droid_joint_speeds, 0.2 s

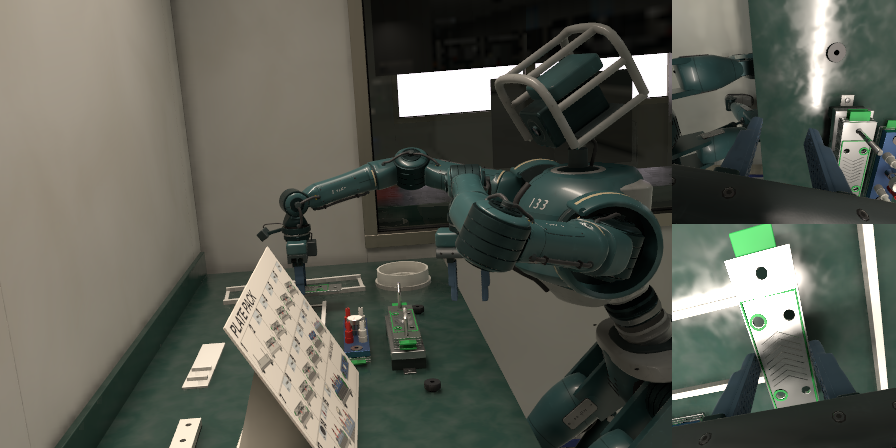R joints 107 28 -124 53 -62 79 17, 611 -289 843, 0 0 -100, 1 -100 0, 51. L joints 110 42 -83 136 -65 93 172, 267 124 933, 0 0 -100, 97 -24 0, 44. Torso joints 255. Base. Camera 461 1409 1365, 3 -98 -21, -100 -1 -8

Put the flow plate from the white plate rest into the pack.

[0.15, 0.06, 0.03, 0.26, -0.03, 0.04, -0.07, 0.63, 0.00, 0.01, 0.00, 0.01, 0.00, 0.00, 0.00, 0.60, 0.000, 0.000, 0.000, 0.00]
